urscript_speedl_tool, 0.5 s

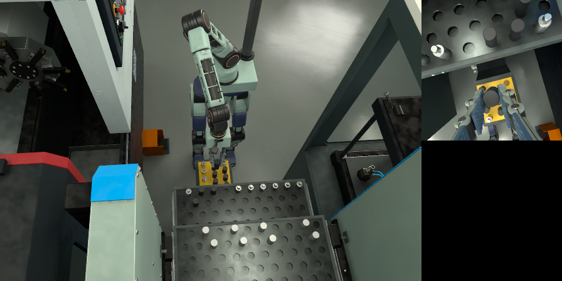R 81 1378 623, 3 97 -26, -100 0 -9, 24. Base. Camera 1723, 3 88 47, 100 -4 0

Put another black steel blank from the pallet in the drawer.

speedl(in_tool([0.163, -0.040, -0.028, 0.00, 0.00, 0.00]), a=5)
rq_move(229)
set_base([0.000, 0.000, 0.000])
